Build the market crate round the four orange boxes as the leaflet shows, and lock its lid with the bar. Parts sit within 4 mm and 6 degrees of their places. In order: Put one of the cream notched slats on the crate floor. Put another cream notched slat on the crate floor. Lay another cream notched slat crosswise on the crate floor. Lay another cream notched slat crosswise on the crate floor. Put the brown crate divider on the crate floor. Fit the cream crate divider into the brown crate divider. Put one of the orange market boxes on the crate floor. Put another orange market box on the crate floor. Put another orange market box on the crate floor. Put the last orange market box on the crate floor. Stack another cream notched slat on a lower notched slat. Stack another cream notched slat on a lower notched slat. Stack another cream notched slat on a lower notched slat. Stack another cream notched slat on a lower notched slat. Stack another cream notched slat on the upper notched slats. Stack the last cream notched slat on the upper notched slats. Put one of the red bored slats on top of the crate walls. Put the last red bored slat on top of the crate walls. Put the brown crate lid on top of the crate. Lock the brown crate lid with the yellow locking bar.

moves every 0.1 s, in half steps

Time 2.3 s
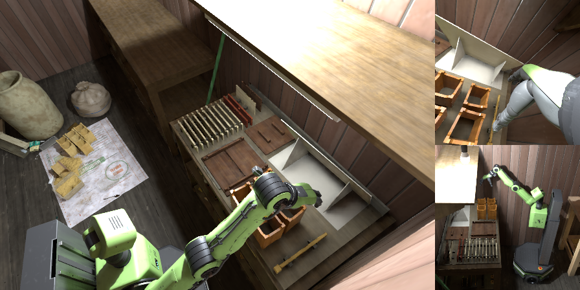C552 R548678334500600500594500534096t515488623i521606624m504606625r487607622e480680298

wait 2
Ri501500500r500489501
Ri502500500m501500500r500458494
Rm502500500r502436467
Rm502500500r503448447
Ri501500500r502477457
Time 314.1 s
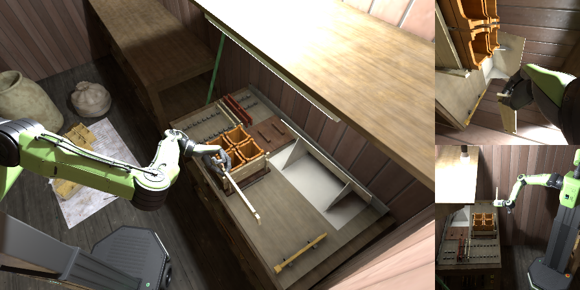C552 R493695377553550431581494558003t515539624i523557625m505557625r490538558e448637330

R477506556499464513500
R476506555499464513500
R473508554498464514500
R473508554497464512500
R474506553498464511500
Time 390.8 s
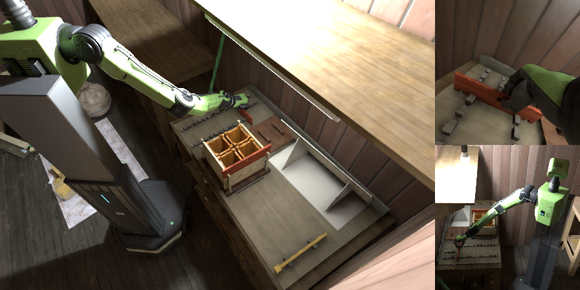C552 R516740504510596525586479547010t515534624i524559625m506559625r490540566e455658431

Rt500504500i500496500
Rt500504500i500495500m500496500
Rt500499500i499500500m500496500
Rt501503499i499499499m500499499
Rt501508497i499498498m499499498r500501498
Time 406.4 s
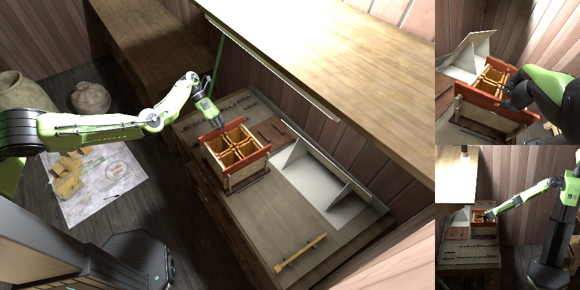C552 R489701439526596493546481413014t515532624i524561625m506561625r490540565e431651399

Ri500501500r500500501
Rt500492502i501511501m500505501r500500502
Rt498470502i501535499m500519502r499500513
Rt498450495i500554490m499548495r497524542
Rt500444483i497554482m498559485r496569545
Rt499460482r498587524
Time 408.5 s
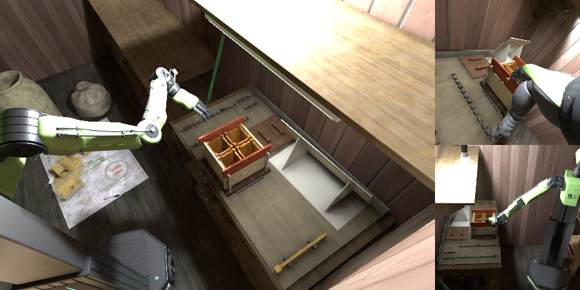C552 R462698457516599505587488452096t515478617i521615619m504615620r488616617e427661393

R437498536505462506500t500501500i501500500m500499500
R435496537506464505500i500501500m500501500
R437496536508466504500t500499500i500502499
R440496533508466504500t502499500m500501500
R445498530508470504500t501500501
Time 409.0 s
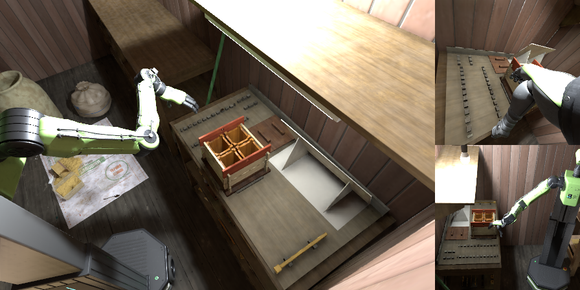C552 R446697466509599515598494482096t515479618i521614619m504616621r488616617e424665391

R453498524507476503500t499500500
R466498517504482502500t499500500
R481498511503488500500
R492500506501496502500
hold
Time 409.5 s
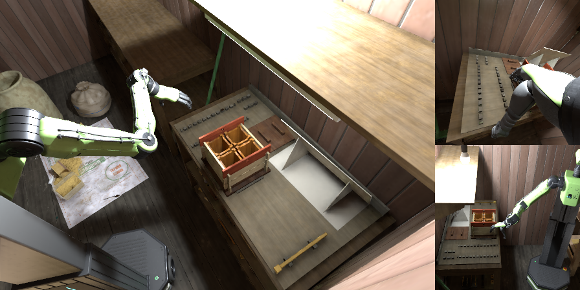C552 R439697470504598519600496496096t515479618i521614619m504615621r488616617e422667390

hold
hold
B501500496
B502500489
B504500479
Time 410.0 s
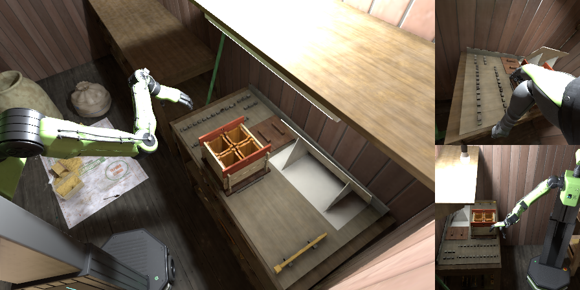C552 R441697469505598519600497493096t515479618i521614619m504615621r488616617e422667390

B506500470
R502500499 B507500462
B509500455
R500500497500500500500 B510499448
B512499441
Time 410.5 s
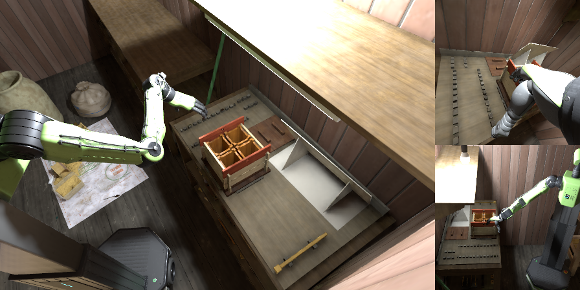C552 R461697455508598518598496478096t515479618i521614619m504615621r488616617e429667380

B513499434
B514499429
B515499424
R502500499 B516499421
B516499417
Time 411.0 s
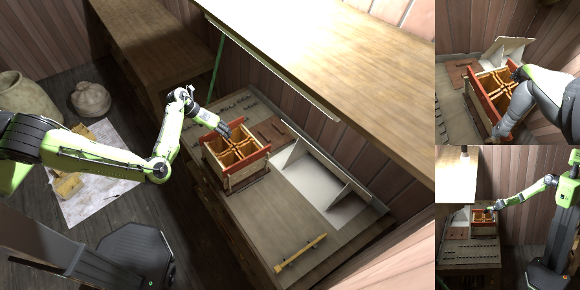C552 R488697425512598515588496453096t515479618i521614619m504615621r488616617e438667362

B517499414
B517498412
B518498411
B517498411
B517498413
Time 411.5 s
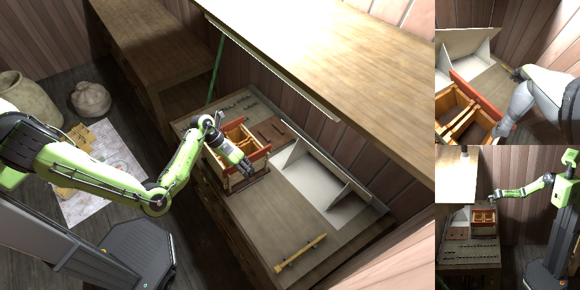C552 R509697381516598511570496428096t515479618i521614619m504615621r488616617e442667336

B517498415
B516498419
B515499422
B515499427
B514499431
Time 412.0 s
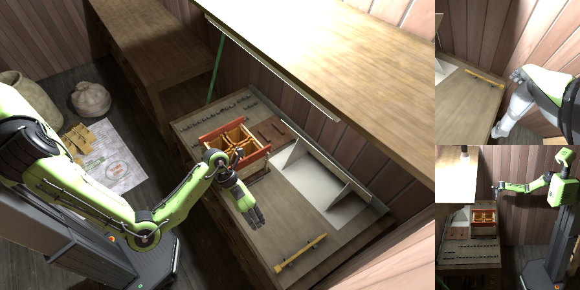C552 R515697337519598506547496412096t515479618i521614619m504615621r488616617e438667313

B513499436
B511499442
B510499449
R498498501 B508499457
B507499465
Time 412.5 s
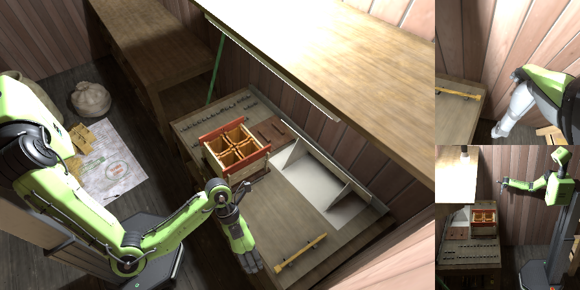C552 R513697308520598502529497404096t515479618i521614619m504615621r488616617e432667298

B505499473
B504499482
B502499490
R500500503 B503499500
B510500514
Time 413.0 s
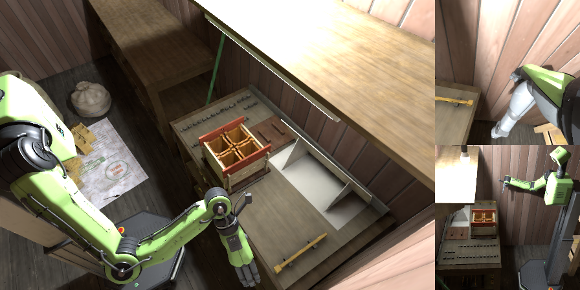C552 R512697302520598502525497403096t515479618i521614619m504615621r488616617e430667294

B522500532
R506502505 B534501550
B544502564
R509502509 B550503574
B553504577
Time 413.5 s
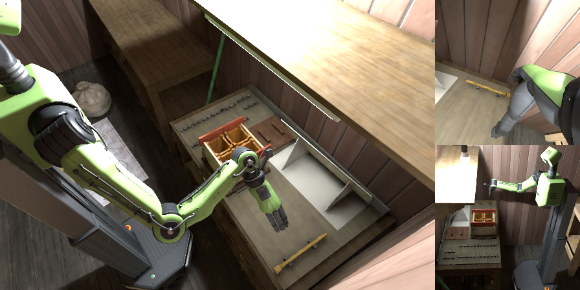C552 R538697346519598506543497410096t515479618i521614619m504615621r488616617e455667319

R497496502500498500500 B554504578
B551504573
B546503565
B537502553
B527502537
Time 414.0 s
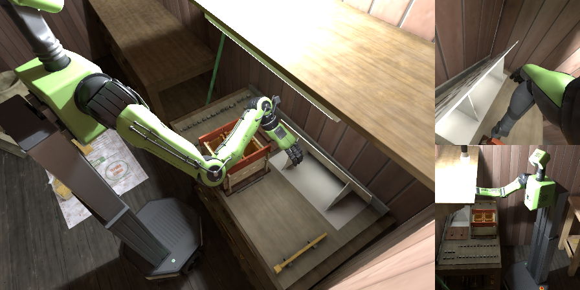C552 R556697403517598509563497422096t515479618i521614619m504615621r488616617e482667359

R495498494502502499500 B514501521
R494496492
R496496491
hold
hold
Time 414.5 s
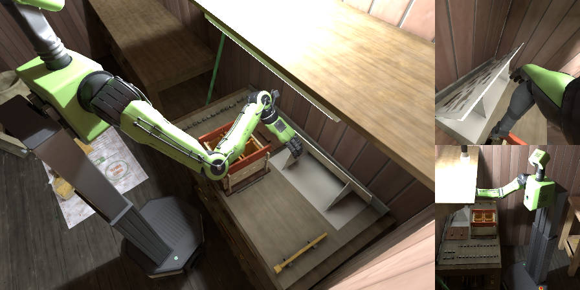C552 R556697407517598510564497423096t515479618i521614619m504615621r488616617e486667366

hold
R500502503
hold
hold
hold
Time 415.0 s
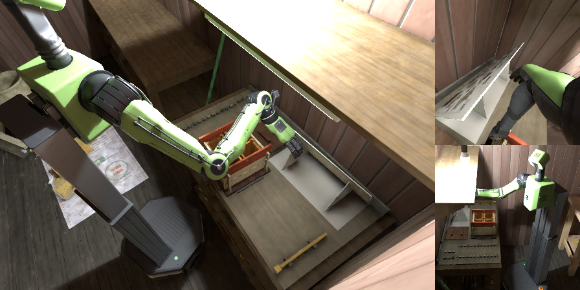C552 R556697407517598510564497423096t515479618i521614619m504615621r488616617e485667365

hold
R479484508497492500500
R456466515495482496500
R445452520494474495500
R447448526495468494500
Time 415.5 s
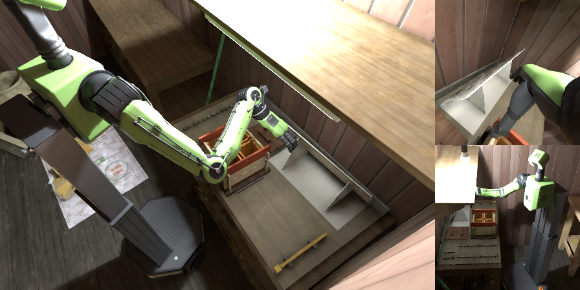C552 R548690410519598510574493433096t515479618i521614619m504615621r488616617e484668362

R460452537495462494500
R475460543494460495500
R486468549495460496500
R492474550495462496500
R496482552495462496500
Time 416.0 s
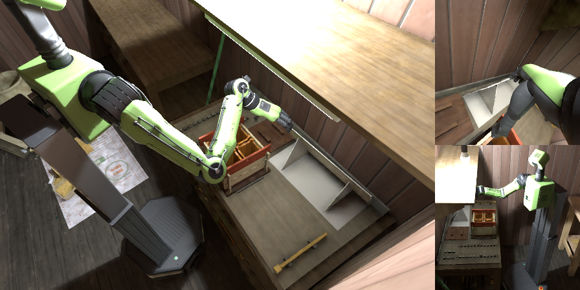C552 R543681421520597511592486463096t515479618i521614619m504615621r488616617e483668362

R500488554494460495500
R503494559494460495500
R506502560494462495500
R510518562492462499500
R513534565490462500500
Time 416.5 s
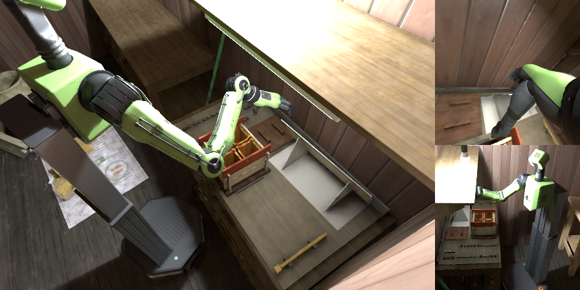C552 R545682436518598511598482498096t515479618i521614619m504615621r488616617e481672370

R515556565490462503500
R518576566488464504500
R519592563487468507500
R518598559486470508500
R516604553486472508500
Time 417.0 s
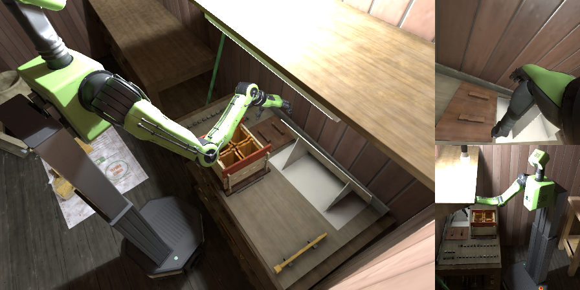C552 R549703452511599503595489529096t515479618i521614619m504615621r488616617e476676385

R515604548487476507500
R515604544490478507500
R513604538490480507500
R510596530492482506500
R506582523495486504500
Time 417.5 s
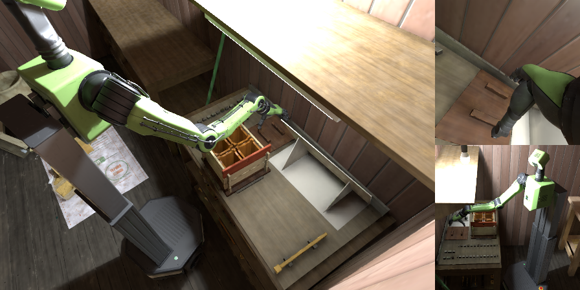C552 R552729462505600495588498547096t515479618i521614619m504615621r488616617e475674400

R503564515497492502500
R500548507498494501500
R500526503
hold
hold
hold
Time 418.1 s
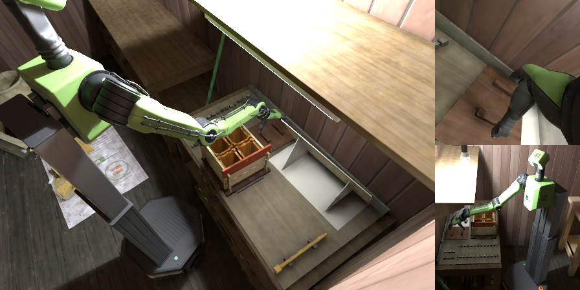C552 R552737464504600494587499550096t515479618i521614619m504615621r488616617e476672405

hold
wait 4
R502502499
R504508499500502500500
R504516499501502502500
R503524500
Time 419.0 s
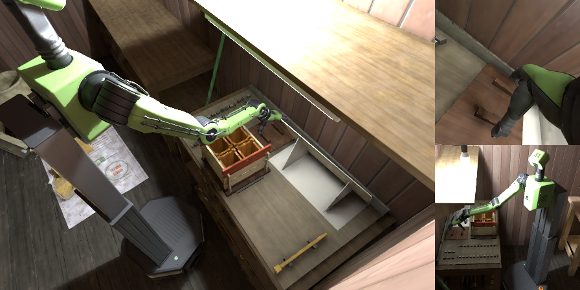C552 R553739463503600495587500549096t515479618i521614619m504615621r488616617e477671406

R500528500
R498528501
R497524500501500502500
R500516500
R500510500
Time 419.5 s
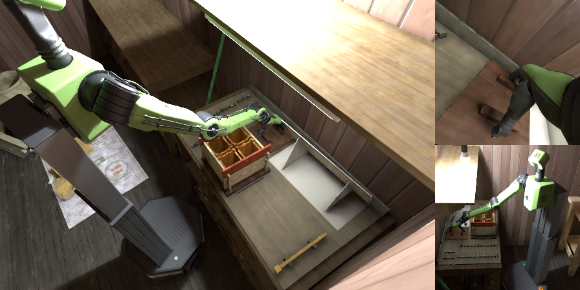C552 R553745463503600495587500549096t515479618i521614619m504615621r488616617e478668409

hold
hold
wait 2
Rt500504502i500495503m500494503r500493503
hold
Rt500504502i500495503m500494503r500494503
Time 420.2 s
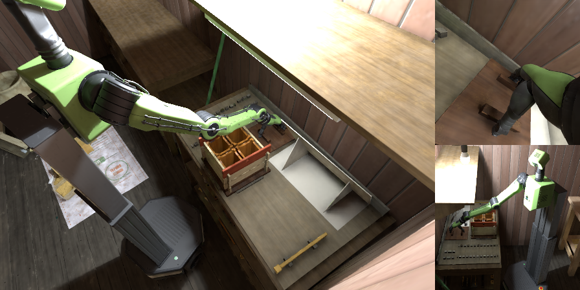C552 R553745463503600495587500549096t515482620i521610622m504610623r488610620e479668410

Rt500504503i500495503m500495503r499496502
Rt500503502i500495503m500495502r499497502
Rt500504502i500495502m500495501r500496501
Rt500506502i500499500m500495500r500496501
Rt500507502i500496501m500499500r500495500
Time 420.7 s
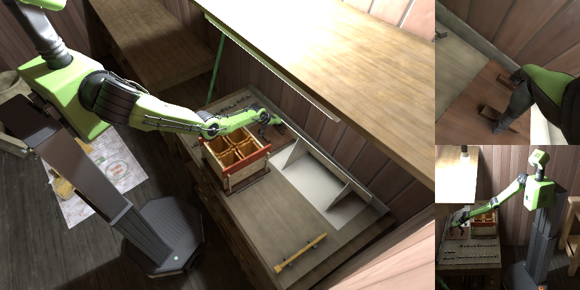C552 R553745464503600495587500549096t515485622i521607623m504605625r487605621e479668410

Rt500520505i500490503m500496501r500497501
Rt501532505i500483505m500492502r500495501
Rt501535504i500482504m500490501r500494501
Ri500481505m500490501
Rt501534504
Rr501493502
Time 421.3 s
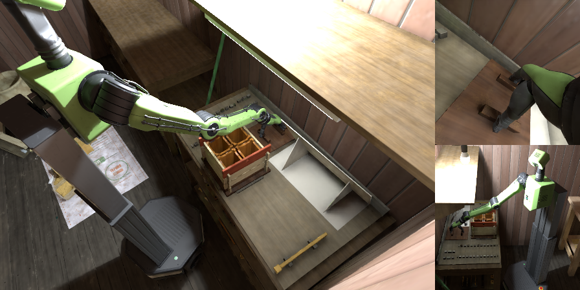C552 R553745464503600496587500549096t515486622i521606624m504604626r487604622e479668410

hold
Rt500517504i500491503m500495501r500497501
Rt500501500i500501500m500501500r500500499
Rt500499500i500502499m500502499r500502499
Rt500499499i500503498m500503498r500503500
Rt500498499i500505497m500504498r500504499
Rt500495498i500508495m500508496r500508497
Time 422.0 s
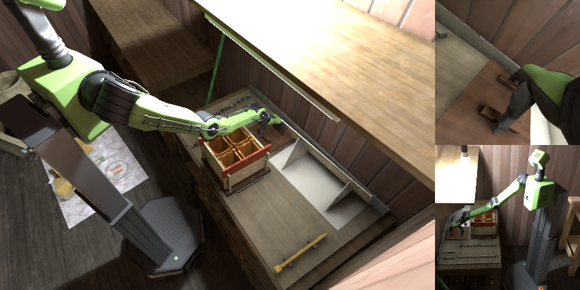C552 R553745464503600496587500549096t515484621i521608623m504607624r487608621e478668410

R499502498500500500500t500492495i500512492m500508496r500508495
Rt500494497i501512491
Rt500499498i501504495
Rt502501500i500497501
Rt500502500i500495504
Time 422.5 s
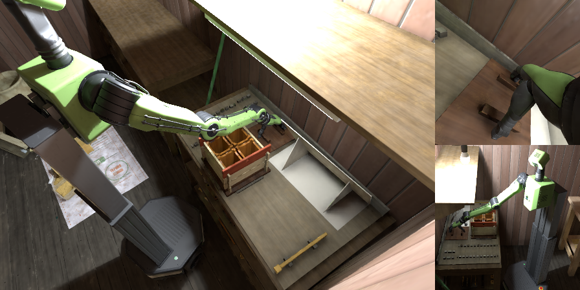C552 R552746463503600496587500549096t515478618i521618616m504615620r487616616e478668410

hold
hold
hold
R500492500t501500500
R500482500499500498500
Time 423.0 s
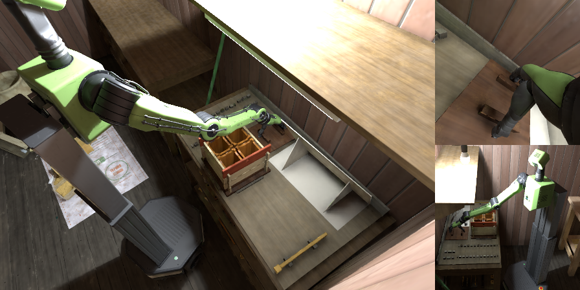C552 R553744463503600496587500549096t515479618i521615619m504615620r487616616e478669409

R500476500
R498472501
R498468501499500498500t499500500
R500470500
R500480500
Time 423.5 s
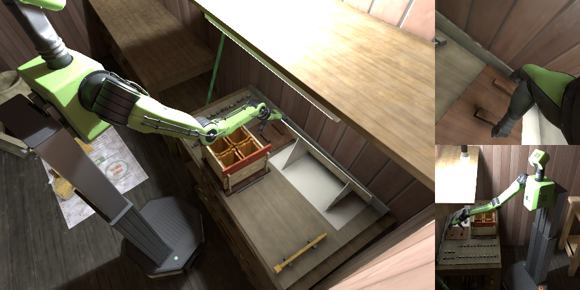C552 R553737464504600495587499549096t515479618i521615619m504615620r487616616e477672406

hold
hold
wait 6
R500502500
R498508501
R498516501
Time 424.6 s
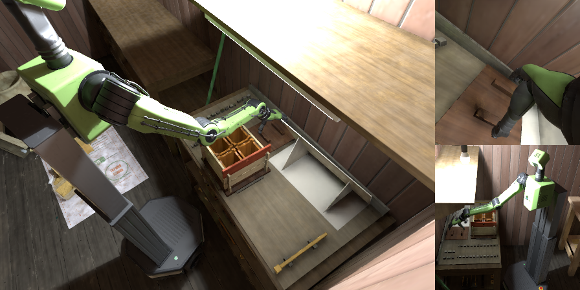C552 R552738464504600495587499549096t515479618i521615619m504615620r487616616e477672405

R500524500501500502500
R501528502
R501528502
R500524500
R499518498
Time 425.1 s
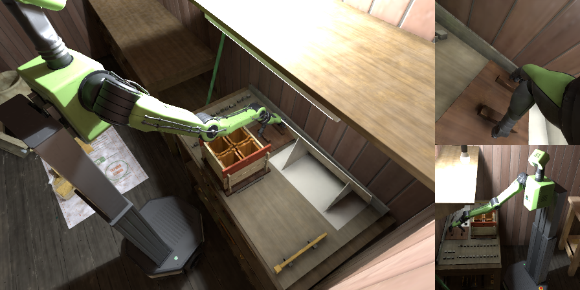C552 R552744464503600495587500550096t515479618i521615619m504615620r487616616e478669409

R498510501500500500500
hold
R500500500
hold
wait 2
Rt500504503i500495503m500495503r500496503
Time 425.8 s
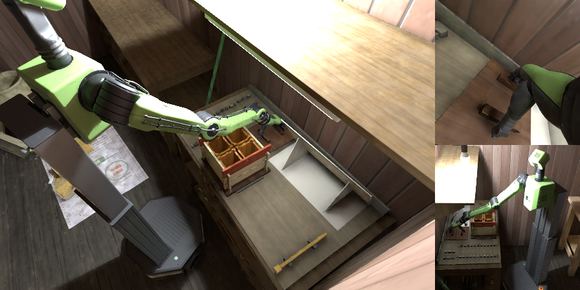C552 R552746464503600496587500550096t515479618i521615619m504615620r487616616e478668410

hold
Ri500494503m500495503r500496503
Rt500506503i500494503m500495503r500495503
Rm500495502r500495503
Rt500506502i500496502m500494501r500494502
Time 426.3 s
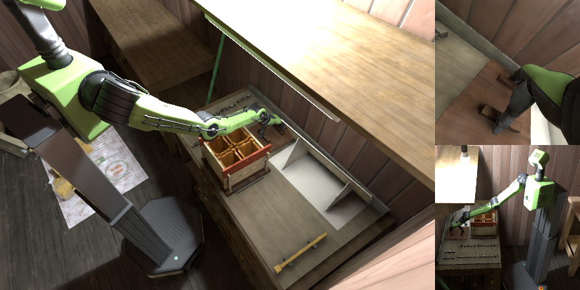C552 R552745464503600496587500550096t515484622i521608623m504607625r487608621e478668410

Rt501502501i500501500m500494501r500494501
Rt501503501i500498501m500500501r500494500
R500500500500500500500t500515504i500491503m500497501r500499500
Rt500529506i499484505m500494501r500497501
Rt500538505i499480505m500490501r500495501
hold
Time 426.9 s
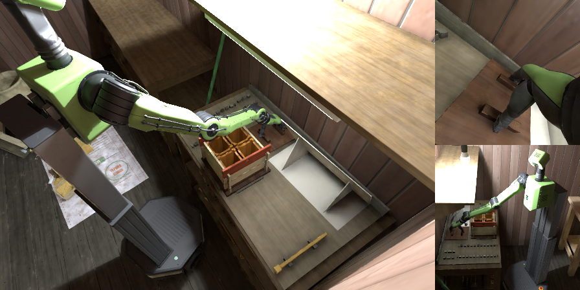C552 R552745464503600496587500550096t514487623i521607624m504605626r487605621e478668410

R500502500t501535505r501494501
Ri500480505
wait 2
R500496500
R500492500
R502484499
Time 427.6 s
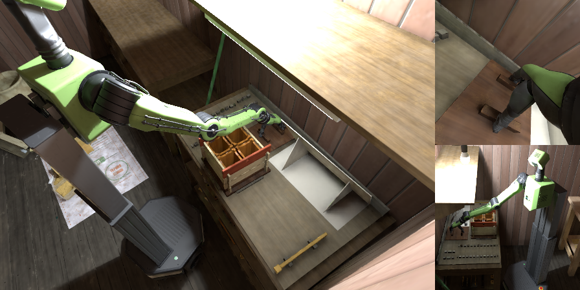C552 R552745464503600495587500550096t515487623i521607624m504605626r487605621e478669409

R500478497499500498500
R502472499
R500466500499500498500
R501458502
R498446504500502497500
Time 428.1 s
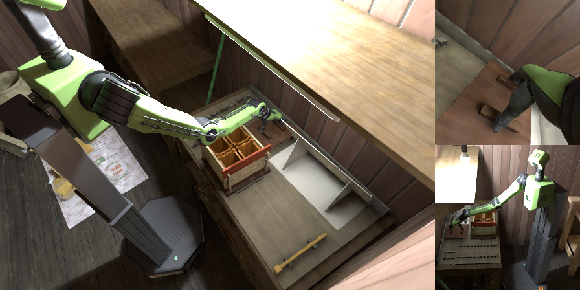C552 R552736464504600494587499549096t515487623i521607624m504605626r488605621e477672406

R495426506502504499500
R489410508500506500500
R487394509503506500500
R486390508503508500500t499535505r500493502
R484390502503508498500
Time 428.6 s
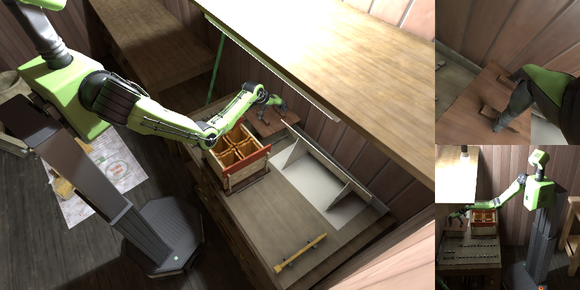C552 R550712466504600496590498544096t515487623i521607624m504605626r487605621e476673402

R479392495503506498500
R464402484505506496500i499481504r500495501
R448414479508504494500
R428438476513502493500
R415456475517502493500
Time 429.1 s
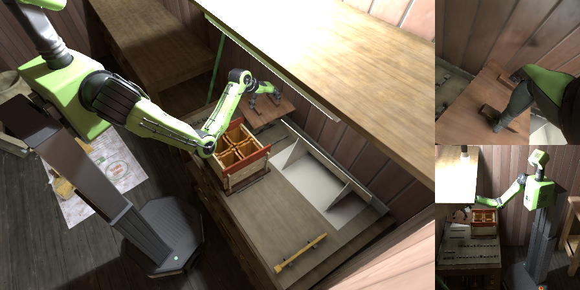C552 R537691461510599504591489540096t515487623i521606624m504605626r487605622e474676395

R410470474518502494500
R412476475519500496500
R426482480518500497500
R442488485514498499500
R465494493509498499500
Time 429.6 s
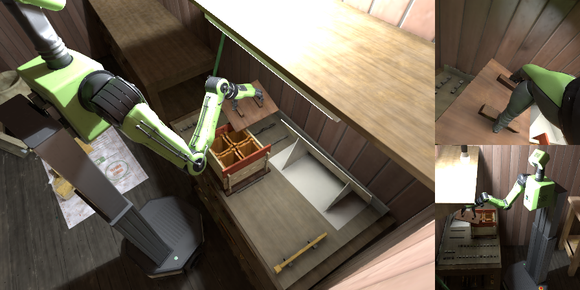C552 R519686456513597519590480538096t515487623i521606624m504605626r487605622e465684381

hold
Rt498535504i500483504r501494501
hold
hold
hold
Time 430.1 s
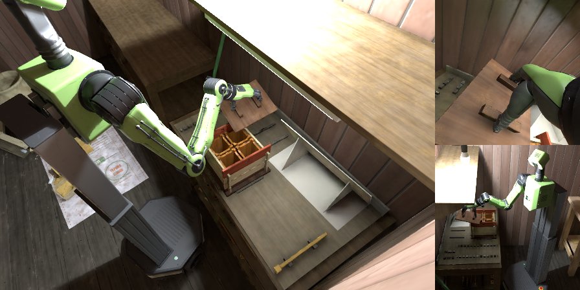C552 R518686456513597520590480538096t514487623i521606624m504605626r487605621e463684380

hold
B499500500
B493500499
B480500498
B465500499
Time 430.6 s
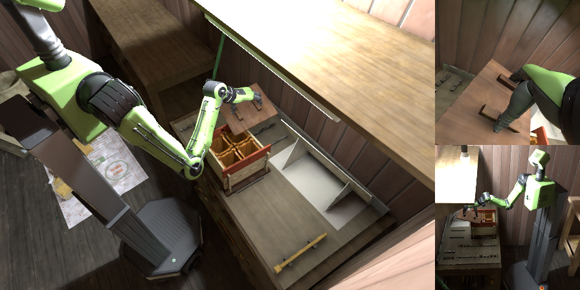C552 R518687450513597519591480536096t514487623i521606624m504605626r487605621e461684376

Rt500534505m501490501r500493502 B452499503
B443499502
B438499500
B437499498
B440499498
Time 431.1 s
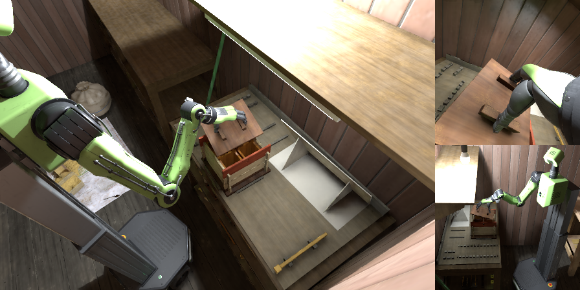C552 R499686423514597519591480535096t514487623i521606624m504605626r487605622e443684352

B448498497
B459498498
B472498498
B486498497
hold
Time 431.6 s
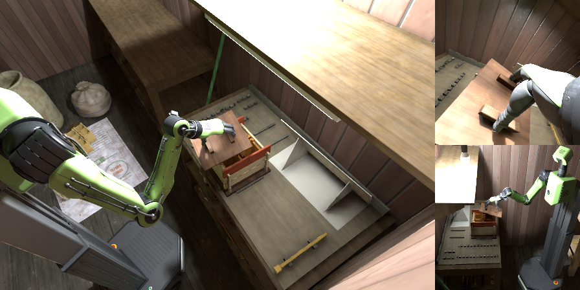C552 R489685410514597520592479534096t514487623i521606624m504605626r487605622e431684337

hold
Rt501534505m500490501
hold
hold
hold
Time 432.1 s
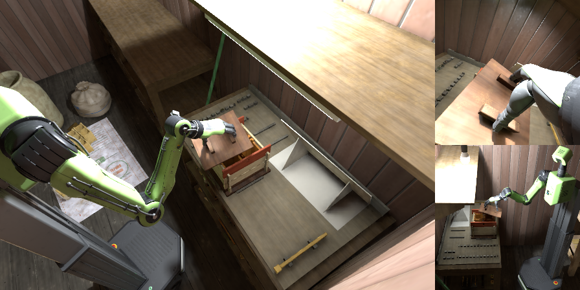C552 R489686410514597519592480534096t515487623i521606624m504605626r487605622e431684337

hold
hold
R510506507492498503500 B500500500
R521512515485494506500
R533518528479492508500
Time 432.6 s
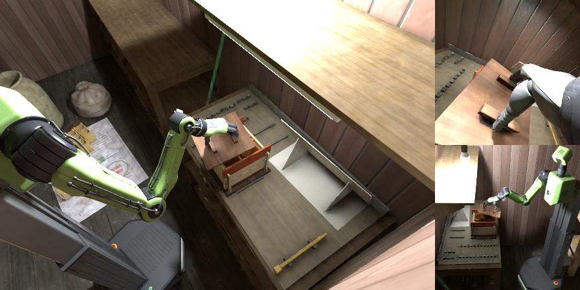C552 R492688412511599513591485537096t515487623i521606624m504605626r487605622e433684340

R543524535474488509500
R547528538476486508500
R544530537480486507500
R536528529486490505500t499533505i500483504
R527526520492492503500
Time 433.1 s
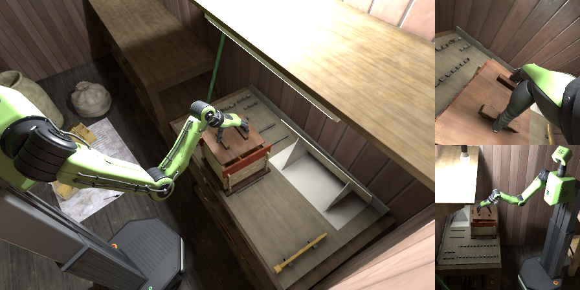C552 R503696420504600496587499549096t515487623i521606624m504605626r487605622e438678356

R513516508496496501500
R504504502
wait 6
Rt498533505
hold
hold
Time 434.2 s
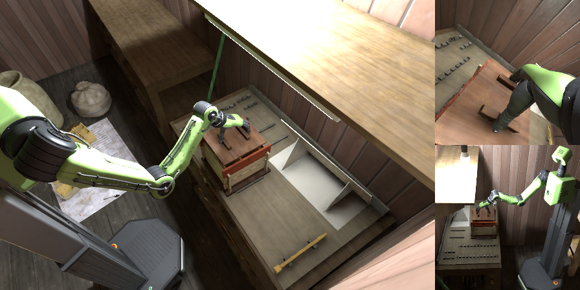C552 R504697421504600495587499550096t515487623i521606624m504605626r487605622e439677357

R500506497
R499512496497498500500
R499514496
R499512498500500500500
R500512500
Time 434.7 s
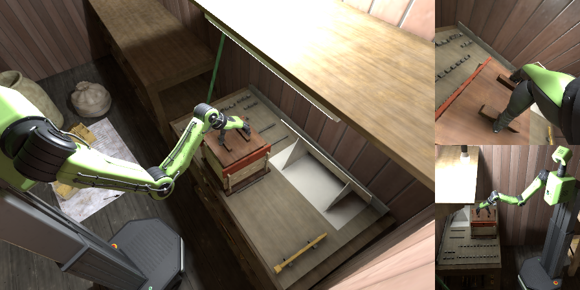C552 R504700420504600494586500550096t515487623i521606624m504605626r487605622e438678356

R500512500
R498512501
R498510501
R500506500498500501500
R500500500
